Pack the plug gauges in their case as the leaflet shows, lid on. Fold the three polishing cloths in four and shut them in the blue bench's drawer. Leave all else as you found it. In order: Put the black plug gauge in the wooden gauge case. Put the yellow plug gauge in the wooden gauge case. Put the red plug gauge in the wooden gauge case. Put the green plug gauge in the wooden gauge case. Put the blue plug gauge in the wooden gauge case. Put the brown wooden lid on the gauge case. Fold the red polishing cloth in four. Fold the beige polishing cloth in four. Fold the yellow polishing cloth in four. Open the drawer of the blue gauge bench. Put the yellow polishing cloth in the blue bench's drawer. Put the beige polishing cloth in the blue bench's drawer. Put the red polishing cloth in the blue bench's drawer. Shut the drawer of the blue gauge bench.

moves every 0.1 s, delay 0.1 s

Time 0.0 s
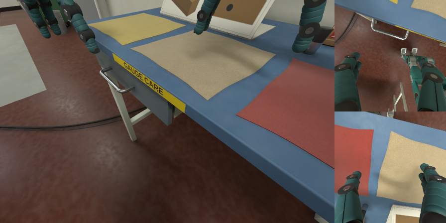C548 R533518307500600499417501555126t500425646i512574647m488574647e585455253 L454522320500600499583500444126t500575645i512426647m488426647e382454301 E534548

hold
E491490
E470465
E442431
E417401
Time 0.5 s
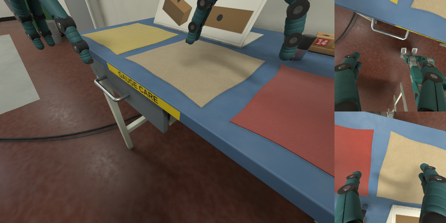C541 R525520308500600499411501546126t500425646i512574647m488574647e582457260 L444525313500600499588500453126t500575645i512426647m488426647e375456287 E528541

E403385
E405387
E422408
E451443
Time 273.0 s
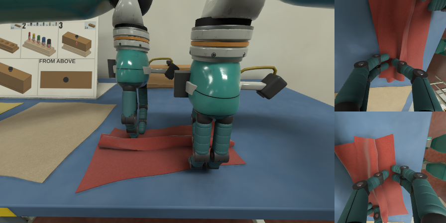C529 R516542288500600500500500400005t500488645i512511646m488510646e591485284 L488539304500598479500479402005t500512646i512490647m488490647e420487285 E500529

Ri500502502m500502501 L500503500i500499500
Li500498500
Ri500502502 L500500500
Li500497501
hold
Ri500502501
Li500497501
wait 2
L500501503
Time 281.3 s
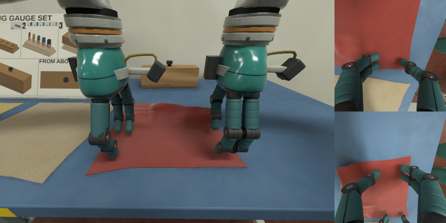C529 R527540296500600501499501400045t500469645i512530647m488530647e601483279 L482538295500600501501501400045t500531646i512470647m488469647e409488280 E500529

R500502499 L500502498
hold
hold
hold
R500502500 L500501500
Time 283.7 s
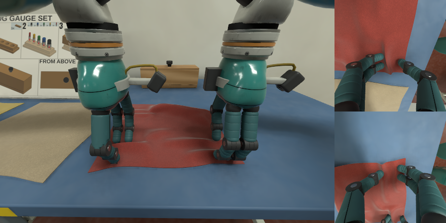C528 R527542295500600500500500400027t500478645i512522646m488522646e601484279 L482540294500600501501501400028t500525645i512479646m488480646e409489280 E500529

Rt500505500m500496500 Lt500496500m500504500
Rt500505500i500496501m500496501 L500504501t500496501i500505500m500505500
R500504500t500505500m500496501 Li500504500
Rt500505500i500496500m500496500 Lt500497501i500504500m500504500
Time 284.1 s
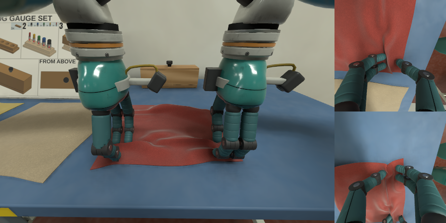C528 R527542295500600500500500400017t500484645i512518646m488518646e601484279 L482541294500600501501501400019t500520645i512484646m488485646e409489280 E500529

Rt500505500i500496500m500496500 Lt500496500i500505500m500505500
R501504501t500505500i500496500m500496500 Lt500496500m500505500
Rm500496501 L499504501t500496500i500505500m500505500
Rt500504501i500497501m500496501 Lt500497501i500504500m500505500
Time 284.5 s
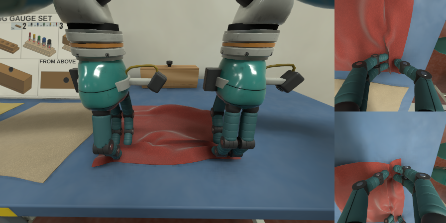C528 R527542295500600501500501400007t500489645i512514646m488513646e601484279 L482541294500600501501501400010t500516645i512488646m488490647e409489280 E500529

Rt500504501i500497501m500496501 Lt500497501i500504500m500505500
Rt500504500i500497500m500496500 Lt500496501i500505500m500505500
Rt500505500i500496500m500495500 Lt500496500i500505500m500506499
Rt500501500i500495500m500495500 Lt500501500i500505500m500506499
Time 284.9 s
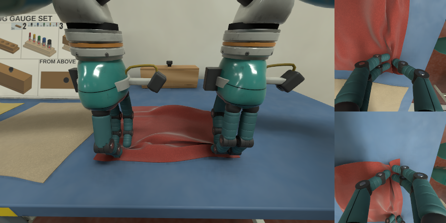C528 R527542295500600501500501400001t500493646i512511646m488509647e601484279 L482540294500600501501501400001t500512645i512493647m488495647e409489280 E500529

Rm500495500 Lt500502500i500505500m500505500
Ri500494499m500499499 Li500505500
R501504500i500494499 Li500503500m500501500
Rt500503499i500498499m500497499 Lt500492497i500505497m500506497
Rt500511495i500493497m500491497 Lt500484493i500511494m500512493
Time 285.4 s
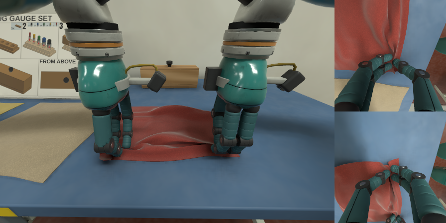C528 R527542295500600501500501400000t500492646i512509647m488509647e601484279 L482540295500600501501501400000t500514645i512497647m488498647e409489280 E500529

Rt500518491i500487494m500485494 L500503499t500479490i500515492m500516491
Rt500523487i500483492m500481491
L499504500
hold
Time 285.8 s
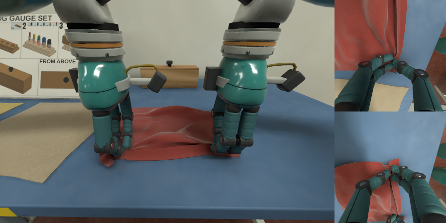C528 R527542295500600501500501400000t500492646i512509647m488508647e601484279 L482541295500600501501501400000t500512644i512497646m488499646e409489280 E500529

hold
hold
R501505500 L500505500
hold
hold
hold
L499504500
hold
hold
R501504500
hold
L499505500
hold
L499504500
R501505500
hold
L500505500
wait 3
L499504500
hold
hold
R501502500 L499501500
R501498500 L499498499
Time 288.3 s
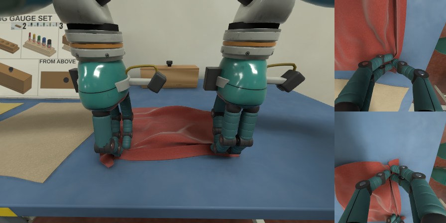C528 R527542295500600501500501400000t500492646i512509647m488508647e601484279 L482541295500600501501501400000t500511644i512497646m488499646e409489280 E500529

R501493499 L500493499
R500488499 L500488499
R500485498 L500486499
R500485498 L499485499
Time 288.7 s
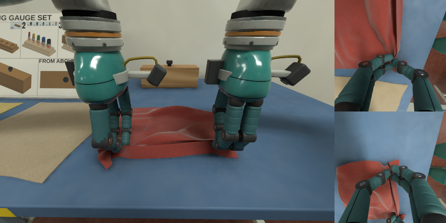C529 R527538295500600501500501400000t500492646i512509647m488507647e601481280 L482537294500600501501501400000t500511644i512498646m488499646e409487281 E500529

R501486499 L499485499e500488503
R501487499 L500487499e500485504
R500490499 L500491499e500486503
R500493499 L500494499e499488502
